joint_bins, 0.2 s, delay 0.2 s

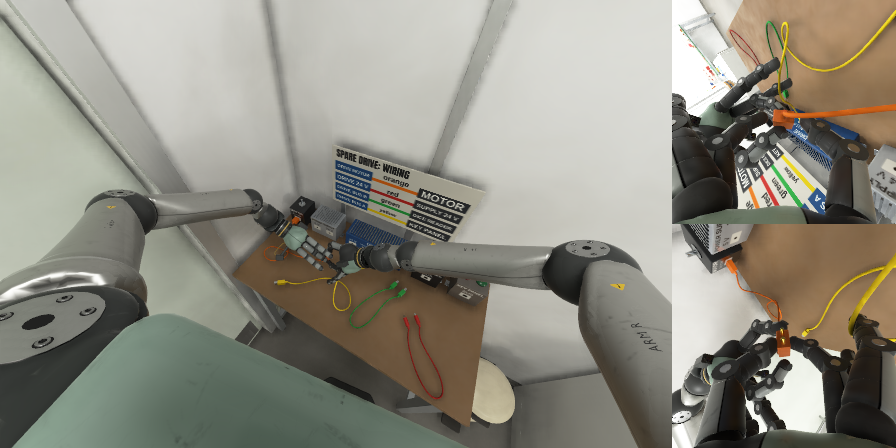R joints 77 9 -121 85 -5 -4 -75, 505 197 153, 13 76 -64, -52 -49 -70, 8, tips 0 -14 144, 23 78 145, 0 11 146, -23 78 145. L joints 60 58 -91 80 -41 42 -9, 502 220 151, -3 -83 -56, 55 45 -70, 37, tips 0 28 145, 23 -102 129, 0 -27 146, -23 -99 132. Torso joints 910. Base. Camera 130 29 813, 61 23 -76, 35 -94 0

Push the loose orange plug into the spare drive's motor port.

128 128 128 128 128 128 128 0 128 128 128 128 128 128 128 128 128 128 128 128 128 128 128 128 128 128 128 47 128 126 128 128 128 128 128 131 128 128 128 128 128 128 128 128
